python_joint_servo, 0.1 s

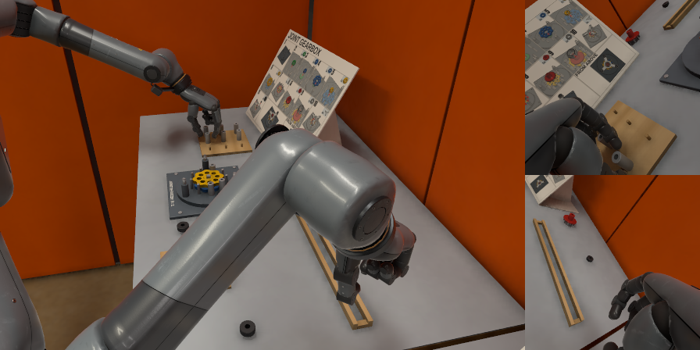R joints 0 38 25 120 54 -93 -12, 479 -441 162, 0 0 -100, 96 28 0, 15, tips 17 24 108, 26 68 109, 6 44 75, -13 40 67. L joints 46 80 -68 102 83 -27 -3, 598 306 40, 4 -3 -100, -81 58 -5, 13, tips 16 -26 123, 25 -67 125, 6 -44 75, -13 -40 66. Torso joints 646. Base. Camera 170 -708 559, 44 73 -52, 86 -51 0
right.servo_j([-0.002, 0.655, 0.442, 2.101, 0.937, -1.616, -0.205])
right.gripper.move(0.015)
right.move_thumb(0.017, 0.024, 0.108)
right.move_index(0.026, 0.068, 0.109)
right.move_middle(0.006, 0.044, 0.075)
right.move_ring(-0.013, 0.040, 0.067)
left.servo_j([0.795, 1.388, -1.179, 1.785, 1.457, -0.468, -0.049])
left.gripper.move(0.013)
left.move_thumb(0.016, -0.026, 0.123)
left.move_index(0.025, -0.067, 0.125)
left.move_middle(0.006, -0.044, 0.075)
left.move_ring(-0.013, -0.040, 0.066)
torso.move(0.646)
base.move(0.000, 0.000, 0.000)

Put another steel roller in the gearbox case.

right.move_index(0.025, 0.067, 0.109)
right.move_middle(0.006, 0.044, 0.074)
left.gripper.move(0.008)
left.move_thumb(0.016, -0.031, 0.123)
left.move_index(0.024, -0.061, 0.125)
left.move_middle(0.006, -0.044, 0.074)
left.move_ring(-0.013, -0.041, 0.066)
